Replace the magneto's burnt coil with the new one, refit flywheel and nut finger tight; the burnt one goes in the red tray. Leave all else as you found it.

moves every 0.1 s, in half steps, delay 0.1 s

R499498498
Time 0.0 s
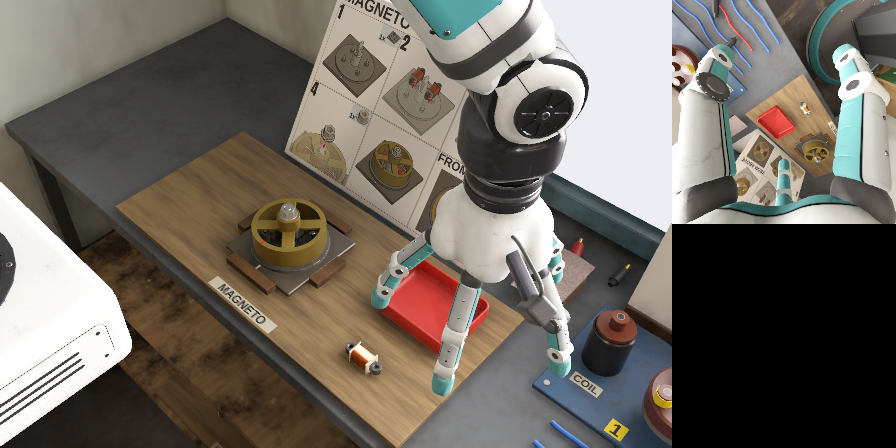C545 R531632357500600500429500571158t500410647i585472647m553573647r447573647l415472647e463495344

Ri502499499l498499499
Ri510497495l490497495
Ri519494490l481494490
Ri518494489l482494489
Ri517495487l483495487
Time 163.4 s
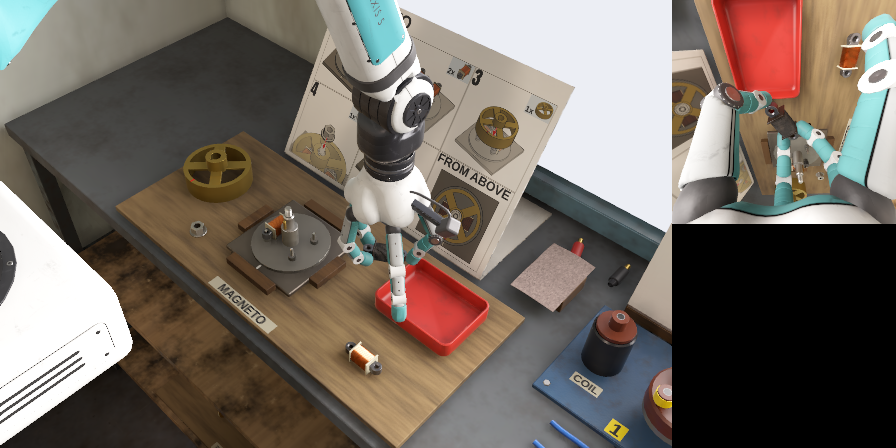C545 R516676413500600500404500526041t500463646i606466634m512520646r485520646l394466633e478523383

R532498478499534498500
R532500478499534498500
R530502479500534500500
R532508478500534500500
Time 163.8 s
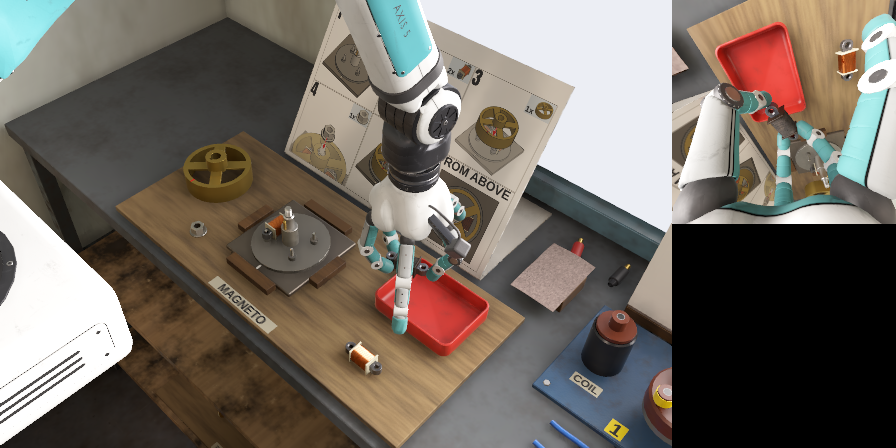C545 R523676409500600499414500551041t500463646i606466634m512520646r485520646l394466633e482525380

R531516481500532500500
R523526484502524499500
R513532489500516500500
R506532495
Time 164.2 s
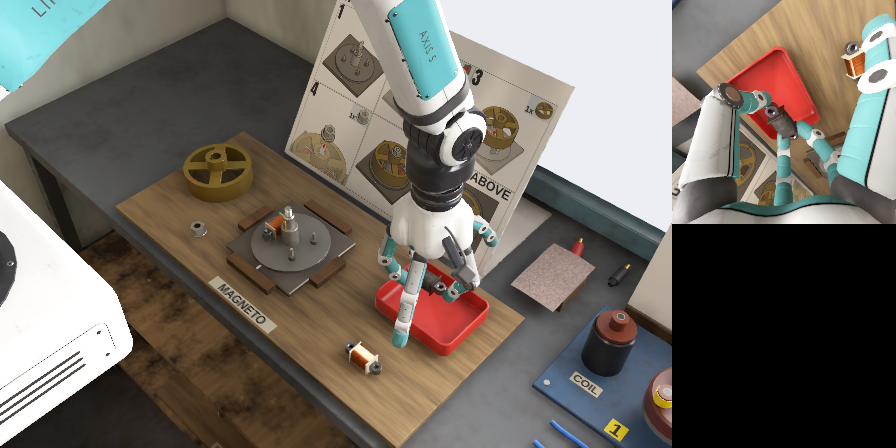C545 R528682406499600500425500566041t500463646i606466634m512520646r485520646l394466633e487530379

R501532497
R499528498501500497500
R499524498
R499520498
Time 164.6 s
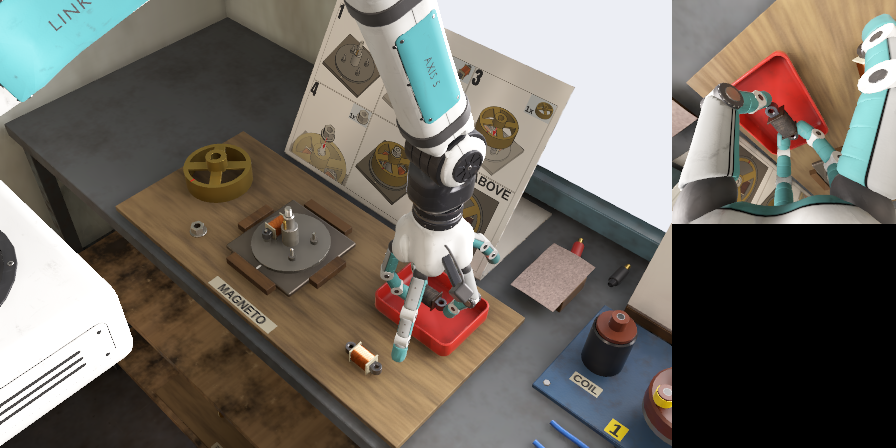C545 R528689406500600499425500567041t500463646i606466634m512520646r485520646l394466633e489535380

R499516498
R500512500
R499510498
R499506498
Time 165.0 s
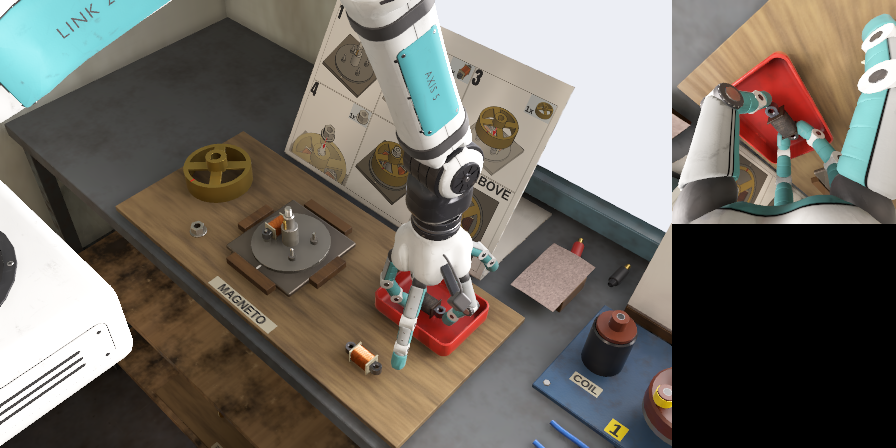C545 R528692406500600499425500567041t500463646i606466634m512520646r485520646l394466633e490538381

R499504498
R499502498
R499502498
R499502498
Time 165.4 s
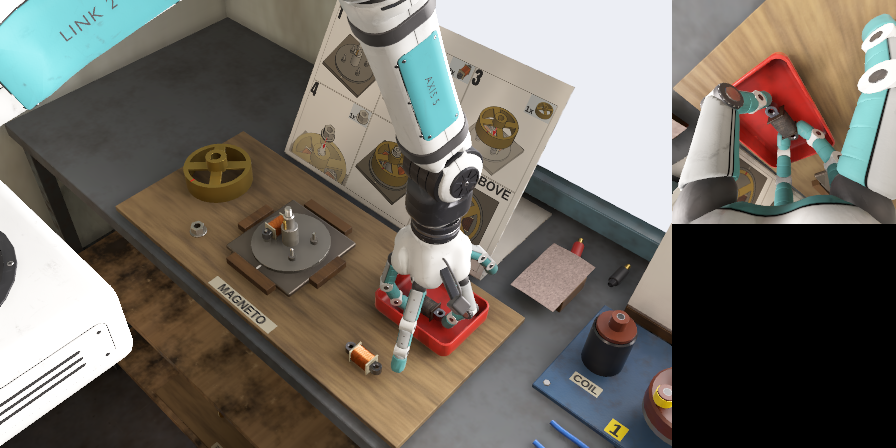C545 R529693406500600500425500567041t500463646i606466634m512520646r485520646l394466633e490539381

R497502499
hold
R499500498
hold
Rt500498501m501497501r502498501
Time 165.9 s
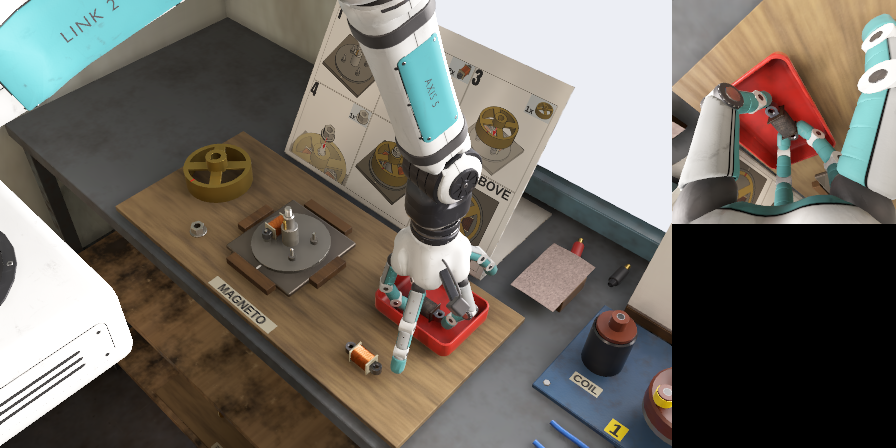C545 R528694406500600500425500567041t500463646i606466634m512520646r485520646l394466633e490540381

Rt500496501m502495501r504496500
Rt500495500m502493500
Rm500493500r504495500
Rt500501499m499495499r504497499
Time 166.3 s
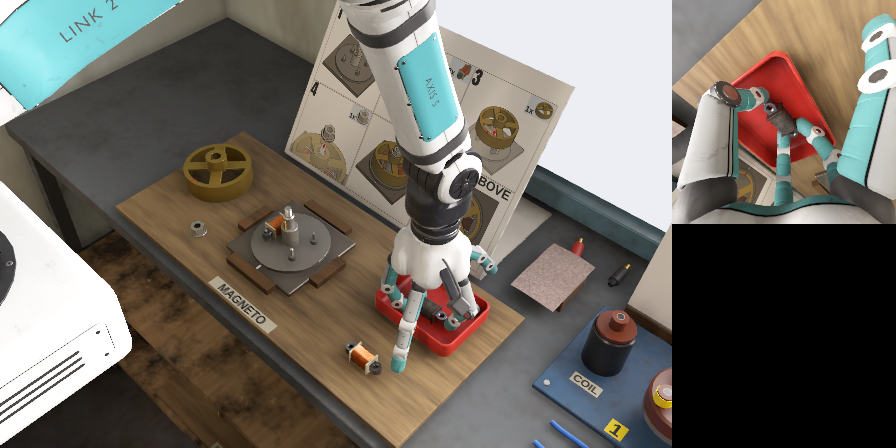C545 R528694406500600500425500567041t500457647i606466634m515516647r487516647l394466633e490540381

Rt500506498m497499499r503499499
Rt500496499m503505500r498505500
Rt500490499
Rt500485500m503504500r497505500
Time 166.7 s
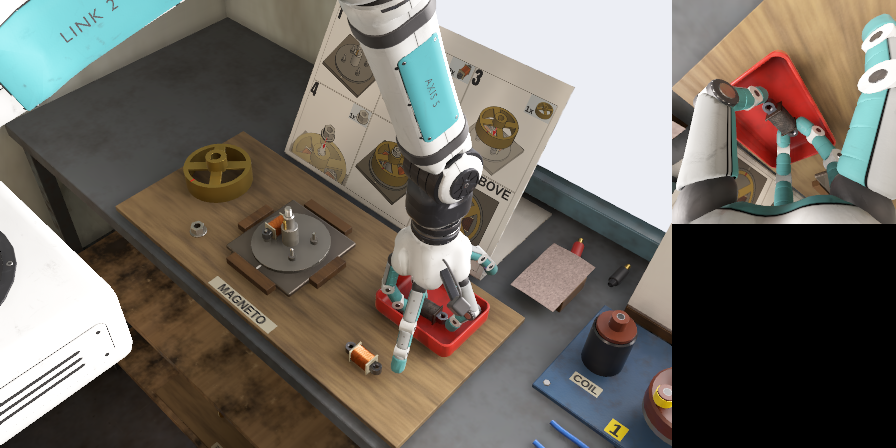C545 R529694406500600500425500567045t500453646i606466634m516517646r487518647l394466633e490540381

Rt500494500m503504499r497504499
Rt500501501m504504499r496504499
Rt500507501m505505500r495505500
R499498498t500505501m506508502r494507502
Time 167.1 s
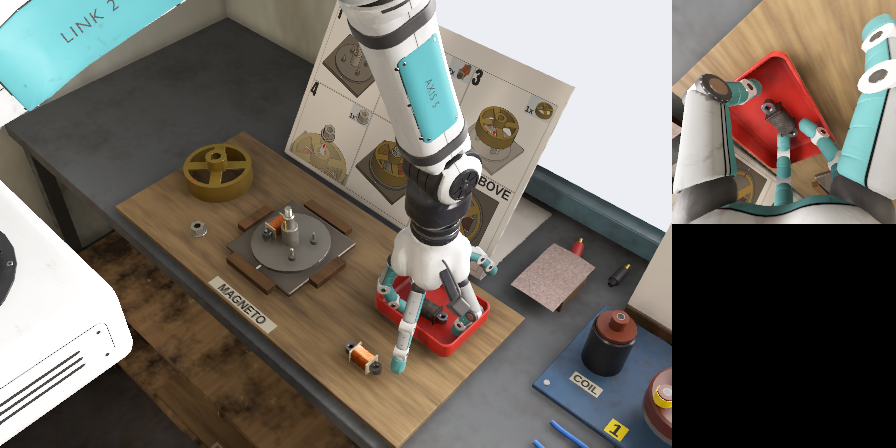C545 R529694406500600499425500567056t500449647i606466634m520521645r483522646l394466633e490540381

Rt500506500m507509503r497504502
Rt500504500m506508503r498503502
Rt500499500r499501502
Rm503503502
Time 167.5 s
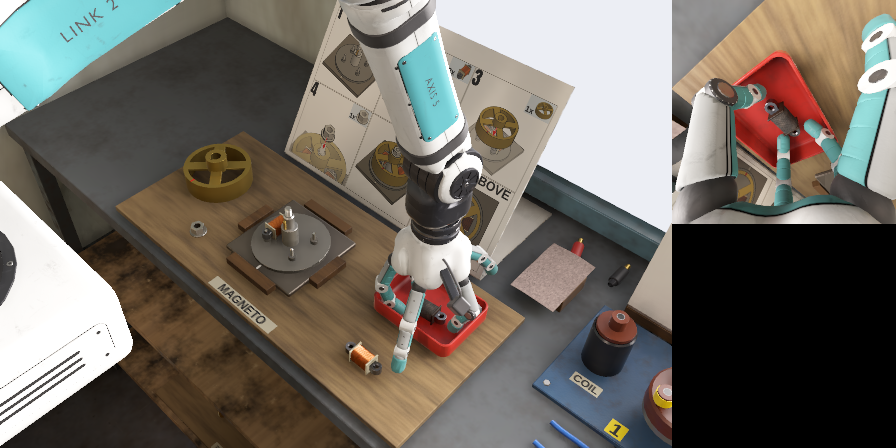C545 R529693406500600500425500567059t500454647i606466634m523526647r481526647l394466633e490540381

Rt500497500m502501502r499500502
Rm501499502
Rm500498501r498501501
R498500496
R499494498m500499499r500502499
R499488498m500499498r500502499
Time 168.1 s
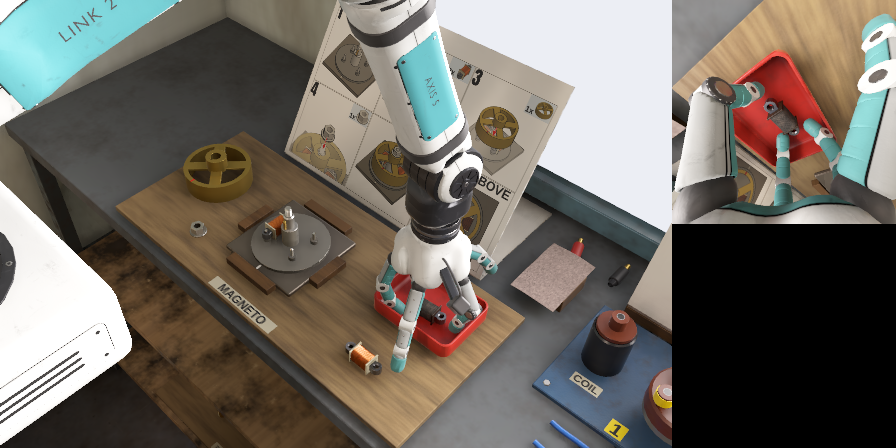C545 R528693406500600500425500567061t500451647i606466634m523525649r480525649l394466633e490539381

R499482498500500500500m499501498
R499476498m498502499r499501499
R499472498m498503500r499501499
R498470496
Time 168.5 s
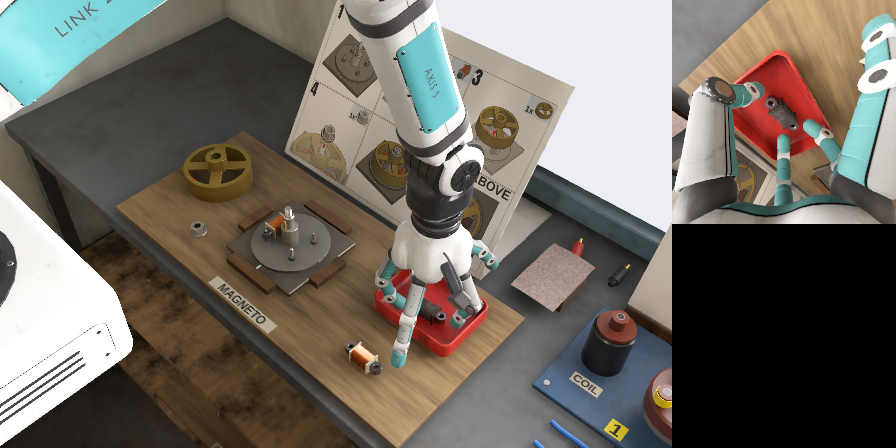C545 R528689406500600500425500567061t500451647i606466634m521526647r480527647l394466633e489535380

R498468496m500502500r500501500
R488470490
R480472481500502500500m500501500r500501500
R469482473
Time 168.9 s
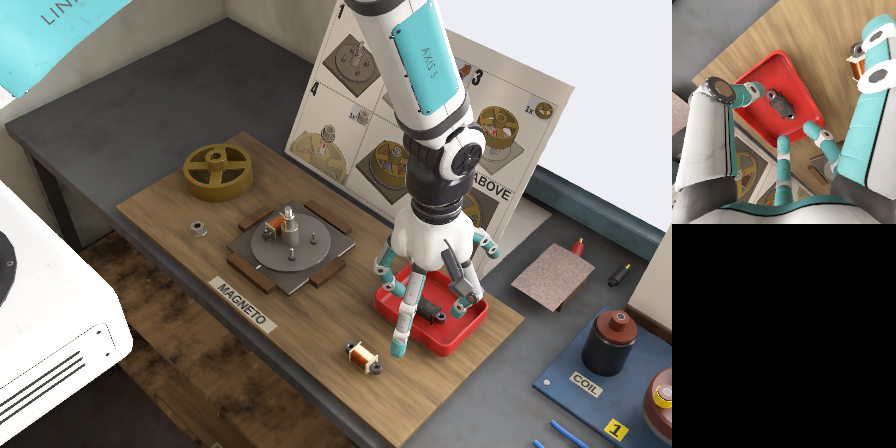C545 R527683404500600500425500567062t500451647i606466634m521528647r480527647l394466633e486529378

R465492468500502500500
R460498464500504500500
R458500463
R461498466500502500500
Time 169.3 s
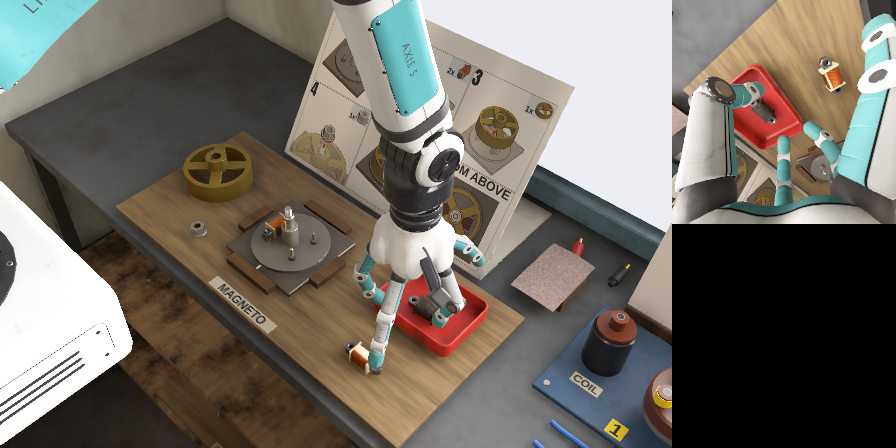C545 R519681398500600500427500569063t500451647i606466634m520528647r480528647l394466633e484525376

R464498466
R467498469500502500500
R469500473
R473500476501502502500
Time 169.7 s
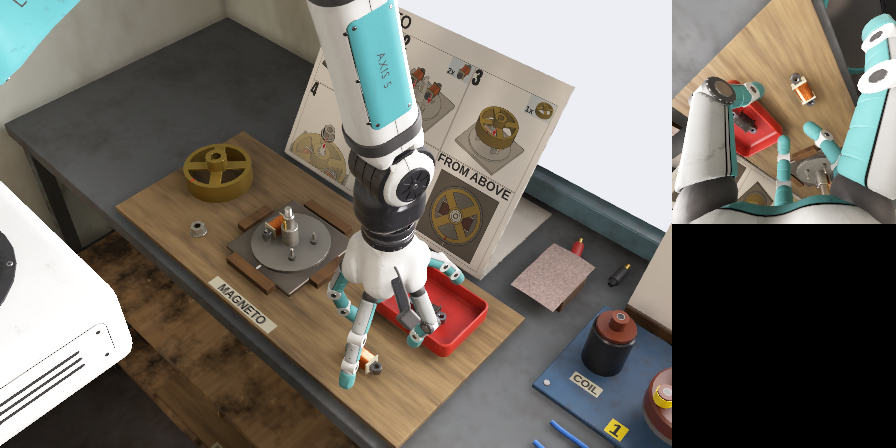C545 R511681391500600500428500569063t500451647i606466634m520528647r480528647l394466633e483522374

R476502478
R481508483500502500500
R485512487
R492514493
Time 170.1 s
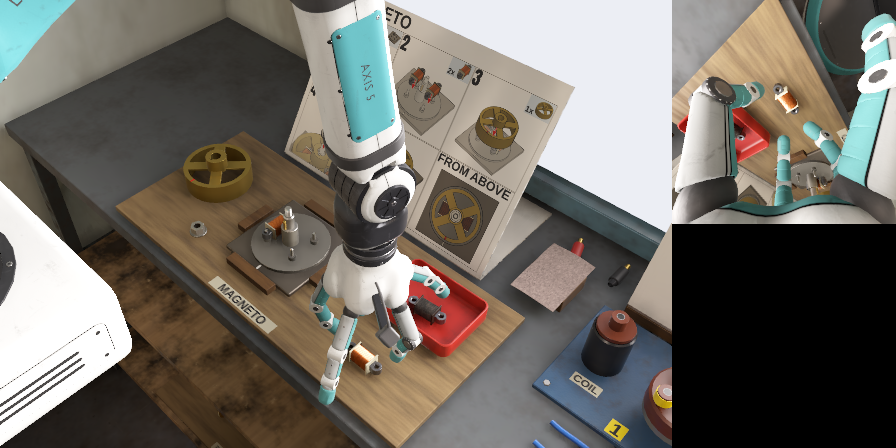C545 R507683387500600500429500570063t500451647i606466634m520528647r480528647l394466633e484522373

R498516496
R498514496
R498508496
R499506498
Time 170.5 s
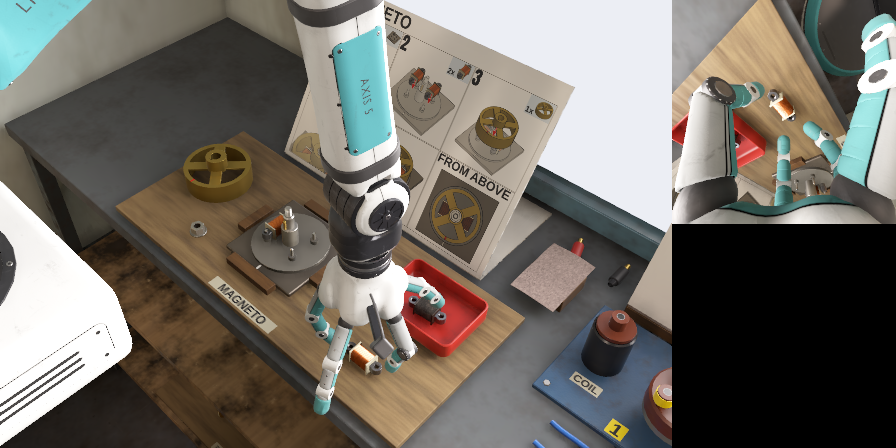C545 R506686386500600500429500570063t500451647i606466634m520528647r480528647l394466633e486524374

R499508498
hold
hold
hold
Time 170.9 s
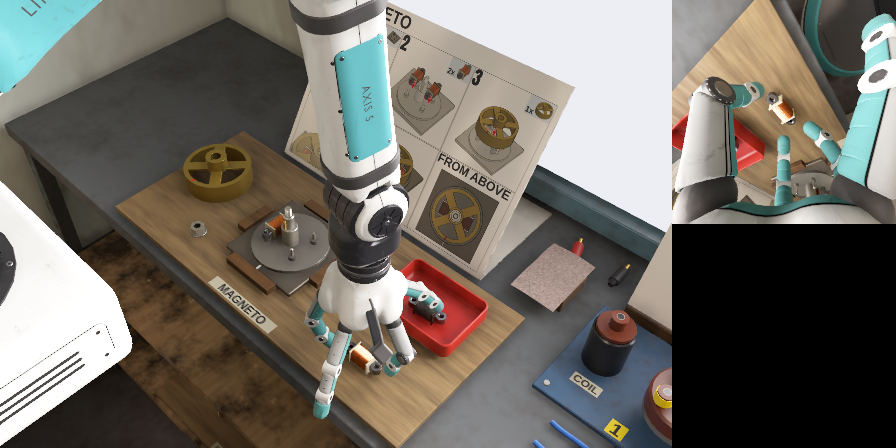C545 R506687386500600500429500570063t500451647i606466634m520528647r480528647l394466633e486526374

hold
hold
hold
hold
R497500499
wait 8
Rl495498496
hold
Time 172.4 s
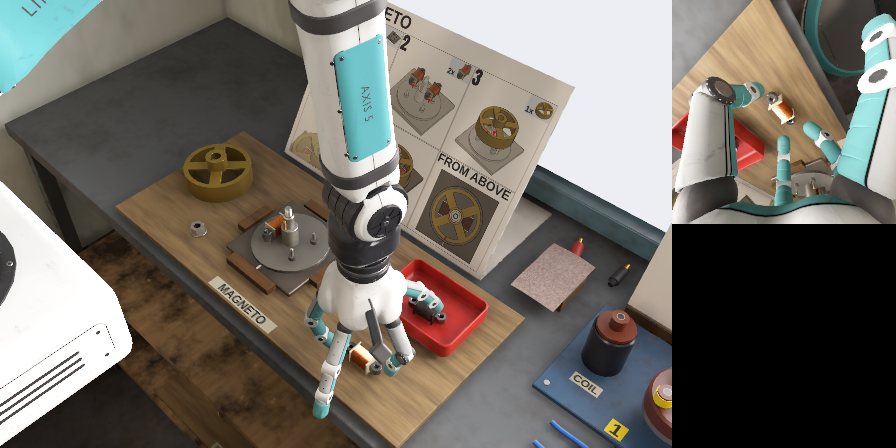C545 R506688386500600500429500570063t500451647i606466634m520528647r480528647l393465633e486526375

hold
hold
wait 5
R499502498
R500506500
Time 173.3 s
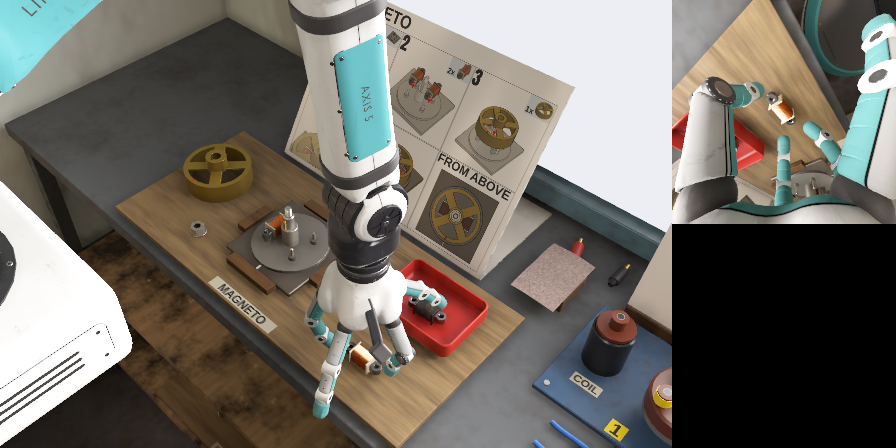C545 R506688386500600500429500570063t500451647i606466634m520528647r480528647l389464630e486526375

R500508500
R499510498
R499512498
R499512498
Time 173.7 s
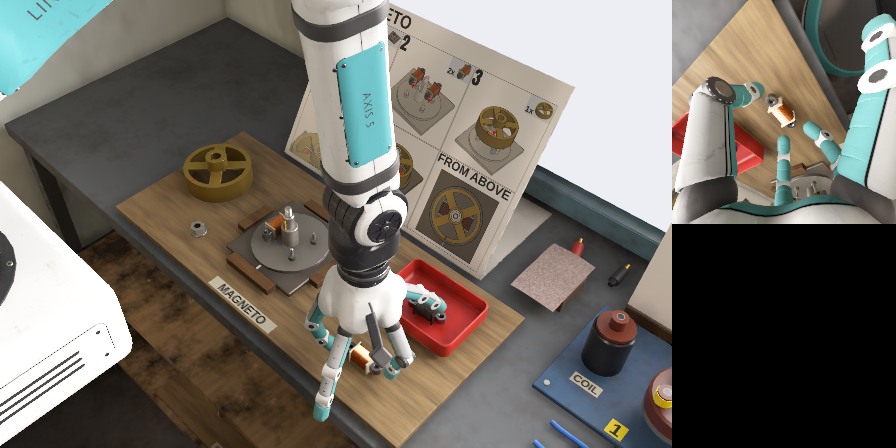C545 R506690386500600500429500570063t500451647i606466634m520528647r480528647l389464630e487528375

R500510500
R500508500
R499506498
R499506498
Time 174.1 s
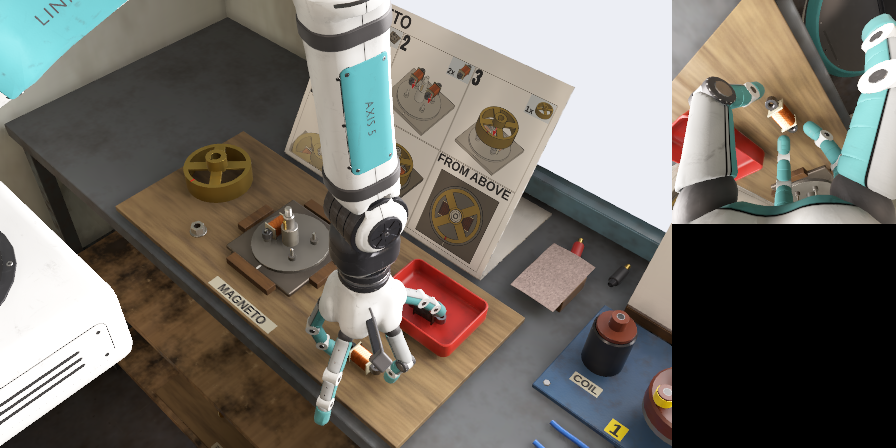C545 R506693387500600500429500570063t500451647i606466634m520528647r480528647l389464630e488530376

hold
R500502500
R500502500
R499502498
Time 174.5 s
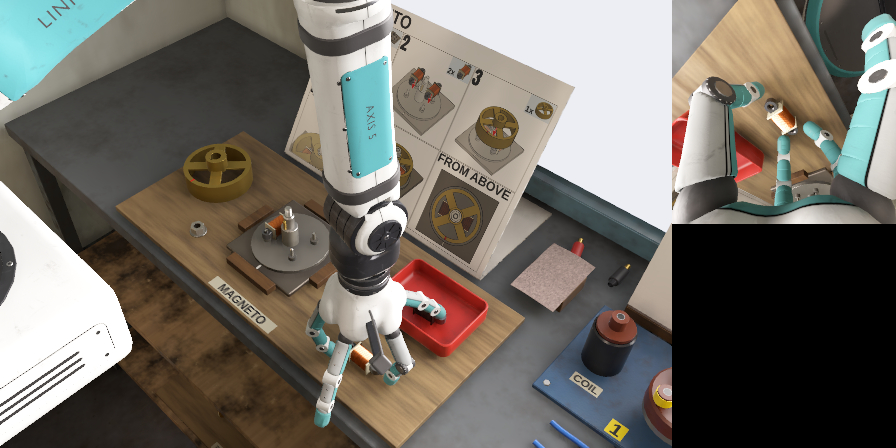C545 R506694387500600500429500570063t500451647i606466634m520528647r480528647l389463629e489531376

R499502498
Rl500501500
hold
Rl499502500
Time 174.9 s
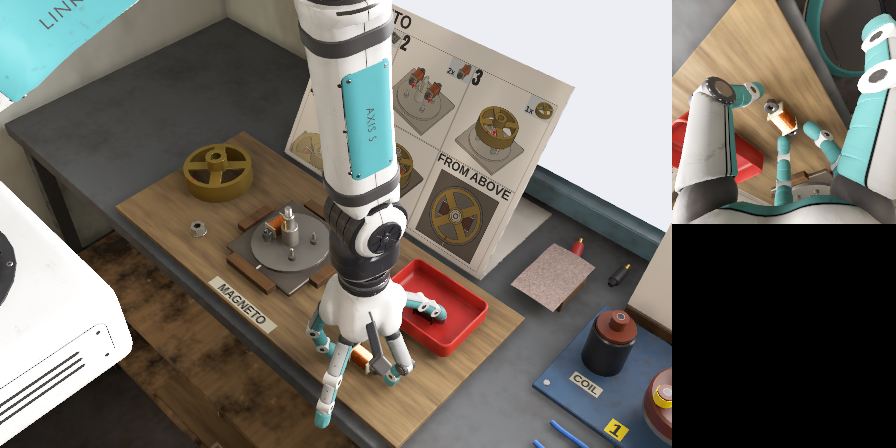C545 R506694387500600500429500570063t500451647i606466634m520528647r480528647l389464630e489531376

hold
Rl498501499
Rl500499500
Rl502499501
hold
Rt500508499m496495500r504495500l501500500
Rt500510500m497496501r503496501
Rm497496501r503496501
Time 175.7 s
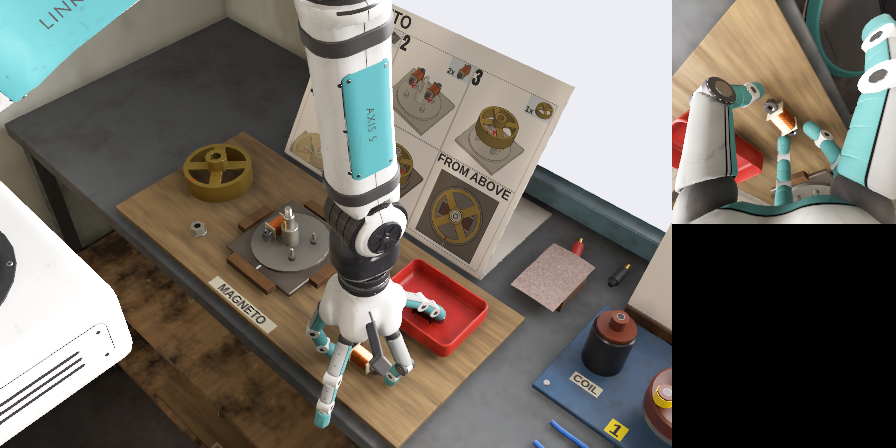C545 R506694387500600500429500570056t500455647i606466634m519526647r481526647l390464630e489531376

Rt500504500m496495500r504495500l497499498
Rt500503500m496494499r504494499
Rt500503499
Rt500503499l500500501
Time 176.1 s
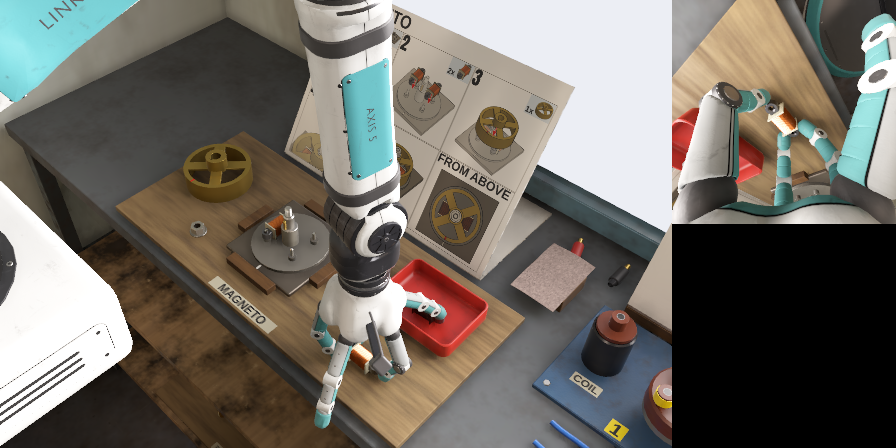C545 R506694387500600500429500570043t500461647i606466634m515520647r485520647l387463628e489531376

Rt500503498m497496499r502497499l501501501
Rm496495499r504496499l501500500
Rt500502499m494494498r505495498l499500498
Rt500501500m494493497r506494498l500500499
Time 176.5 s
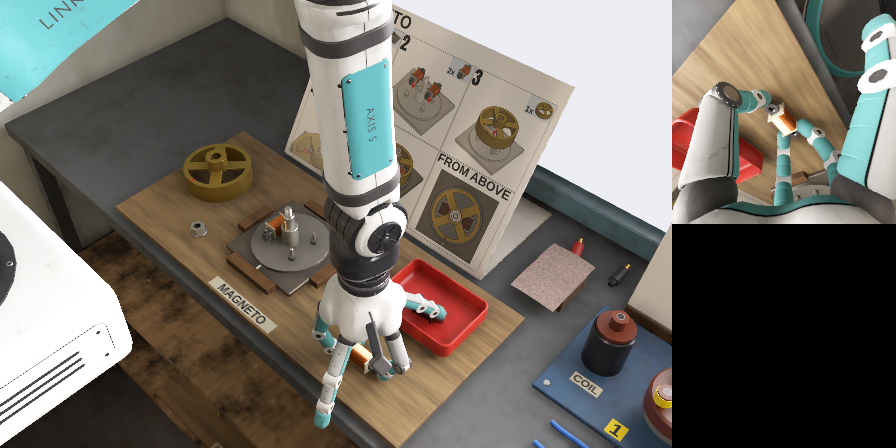C545 R506694387500600500429500570041t500461646i606466634m514519648r486519647l388464629e489531376

Rt500502500m493493496r506494497l501500501
Rm494495496r507495497
hold
hold
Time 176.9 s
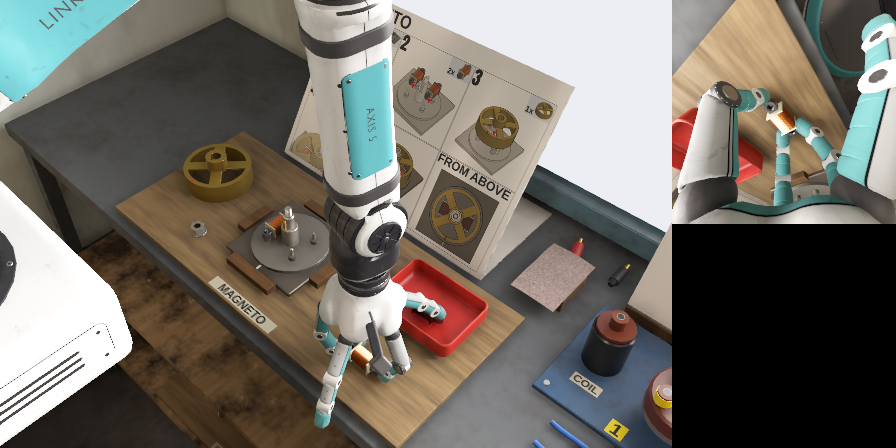C545 R506694387500600500429500570039t500459647i606466634m514517647r487516647l389464629e489531376

R499498498
hold
hold
R499494498
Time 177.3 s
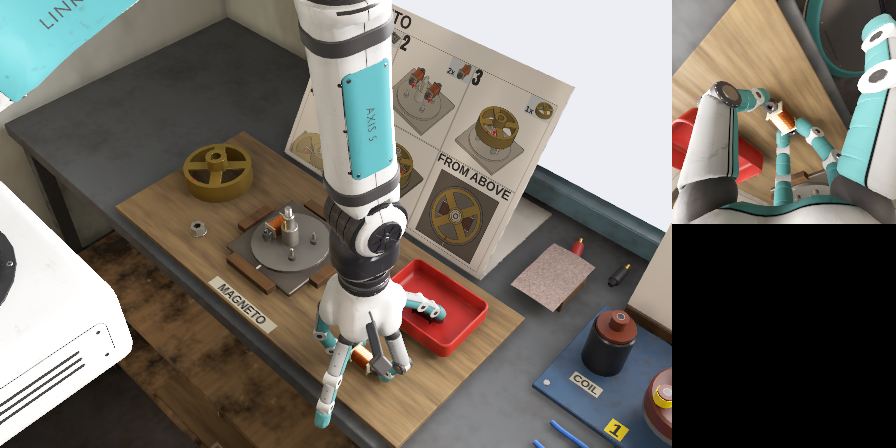C545 R506694387500600500429500570039t500459647i606466634m514517647r487516647l389464630e489531376

R499488498
R499486498
R499486498
R499486498
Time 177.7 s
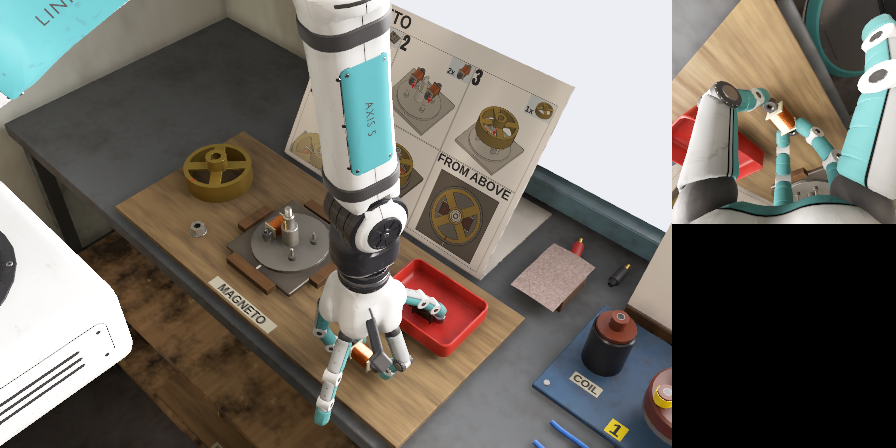C545 R506692387500600500429500570039t500459647i606466634m514517647r487516647l389464630e488529376

R499486498
R499486498
R499488498
R500492500
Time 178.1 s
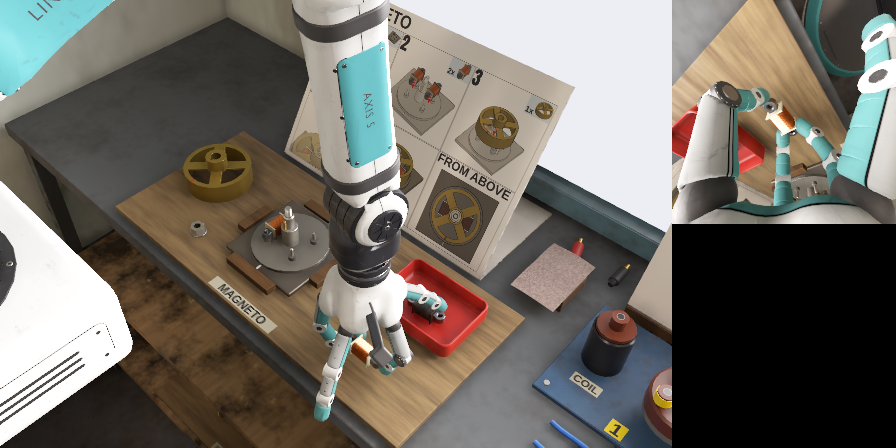C545 R506689387500600500429500570039t500459647i606466634m514517647r487516647l389464630e487527375

hold
hold
hold
R497492499500498500500
R498486501500496500500
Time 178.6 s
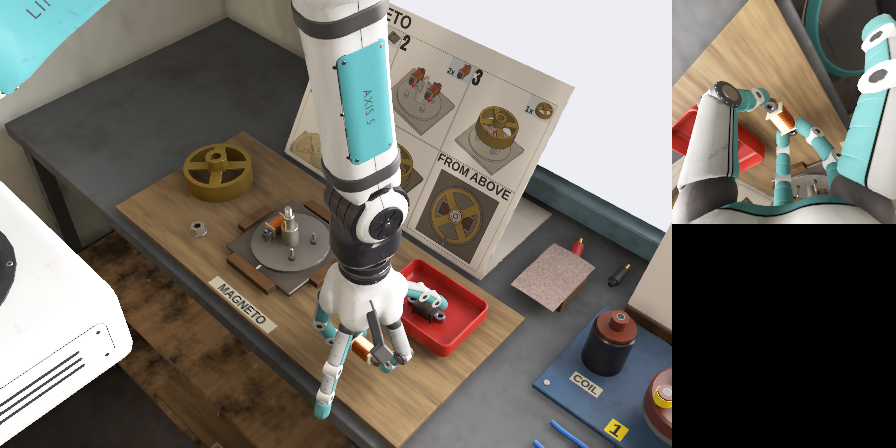C545 R506689387500600500429500570039t500459647i606466634m514517647r487516647l389464630e486527375

R497482504500494500500
R497480504500494500500
R495476504500492500500
R494472505500490500500
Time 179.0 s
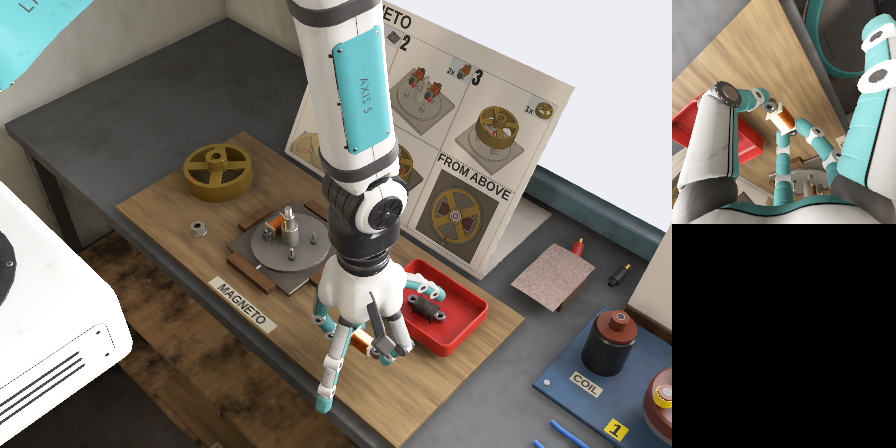C545 R506685388500600500426500567039t500459647i606466634m514517647r487516647l389464630e484523375

R495466507500488500500
R495464507500486500500
R494462512500484500500
R491462518500478500500
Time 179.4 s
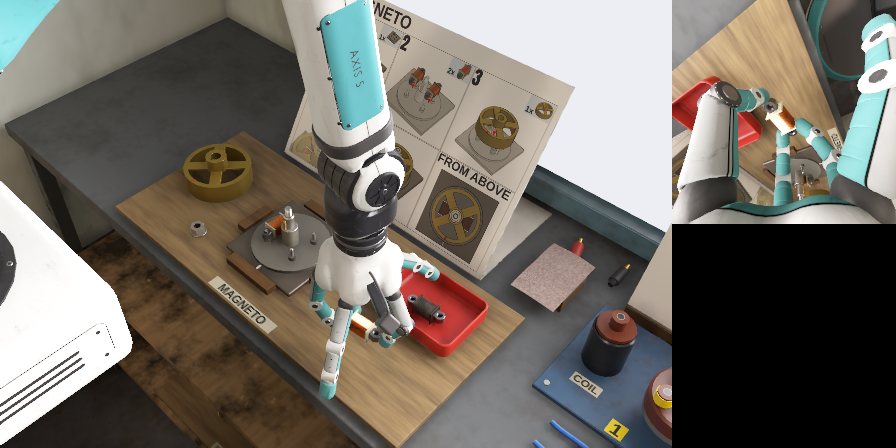C545 R505678390500600500420500559039t500459647i606466634m514517647r487516647l389464630e479517374

R488470526500472500500
R485480529500468500500
R483490533500466500500
R483494533501466502500
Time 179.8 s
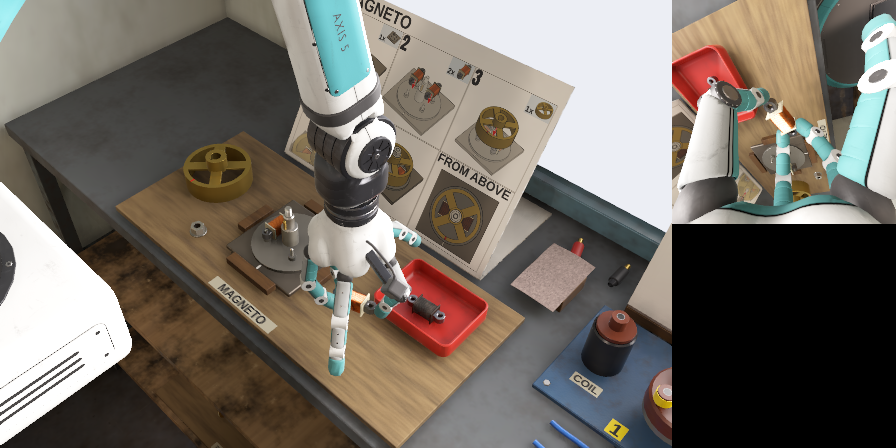C545 R502673396500600499409501541039t500459647i606466634m514517647r487516647l389464630e474514377

R483498533501466502500
R483498535500466500500
R482498536500466500500
R483498533502466499500
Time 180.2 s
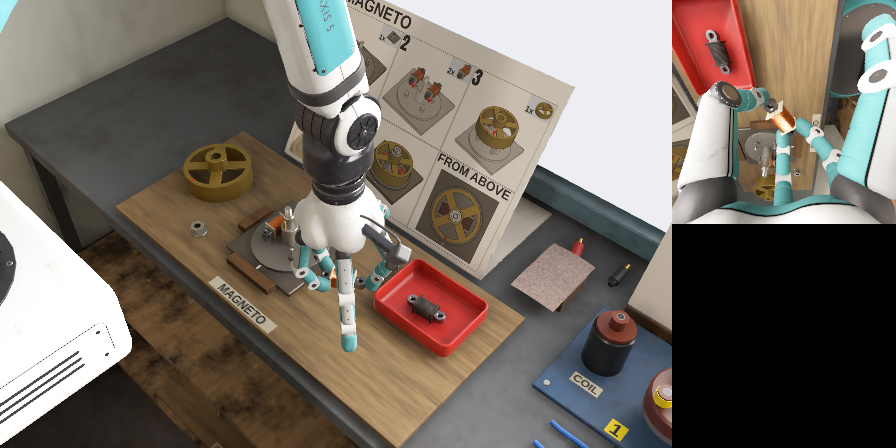C545 R498673404500600499401500516039t500459647i606466634m514517647r487516647l389463630e471515381

R483498533502466499500
R483496535501466502500
R483498535501466502500
R483498533500466500500
